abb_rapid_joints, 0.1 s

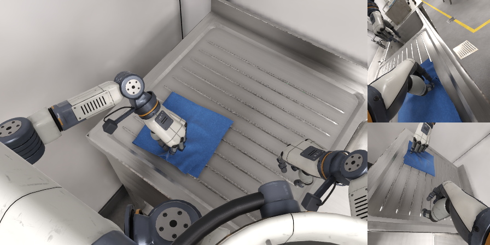R joints 81 129 -98 109 125 -53 -66, 216 -453 83, -1 -1 -100, 88 48 -1, 14, tips 15 26 124, 15 67 126, 6 43 74, -10 40 66, -21 39 59. L joints 70 -11 -84 53 104 -73 -74, 356 -181 20, 0 0 -100, 66 75 0, 0, tips 15 -36 124, 17 -54 126, 6 -43 74, -10 -41 66, -22 -39 59. Torso joints 626. Camera -58 -207 846, 51 -2 -86, -13 -99 -5
T_ROB_R: MoveAbsJ [81.2,129.0,-98.4,108.6,124.5,-53.5,-65.6], vmax, fine, tool0;
T_ROB_R: g_MoveTo 13.8;
T_ROB_R: Set_thumb [14.8,26.4,124.3];
T_ROB_R: Set_index [15.2,67.1,125.8];
T_ROB_R: Set_middle [6.1,43.2,74.4];
T_ROB_R: Set_ring [-10.1,39.9,66.1];
T_ROB_R: Set_little [-21.0,39.0,59.3];
T_ROB_L: MoveAbsJ [69.8,-11.5,-84.4,52.5,103.8,-72.9,-73.9], vmax, fine, tool0;
T_ROB_L: g_MoveTo 0.0;
T_ROB_L: Set_thumb [15.2,-36.0,124.3];
T_ROB_L: Set_index [16.5,-54.2,126.1];
T_ROB_L: Set_middle [6.3,-43.4,74.0];
T_ROB_L: Set_ring [-9.9,-40.6,66.3];
T_ROB_L: Set_little [-21.5,-39.3,59.2];
Set_torso [625.8];

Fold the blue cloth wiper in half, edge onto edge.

T_ROB_R: g_MoveTo 14.1;
T_ROB_R: Set_thumb [14.7,26.1,124.7];
T_ROB_R: Set_index [15.1,67.2,125.8];
T_ROB_R: Set_middle [5.9,43.3,74.8];
T_ROB_R: Set_ring [-10.2,40.0,65.8];
T_ROB_R: Set_little [-20.6,39.0,59.1];
T_ROB_L: Set_thumb [15.2,-40.0,124.3];
T_ROB_L: Set_index [17.5,-48.2,124.1];
T_ROB_L: Set_middle [6.2,-43.4,74.0];
T_ROB_L: Set_ring [-9.9,-40.6,66.4];
T_ROB_L: Set_little [-21.3,-39.3,59.2];
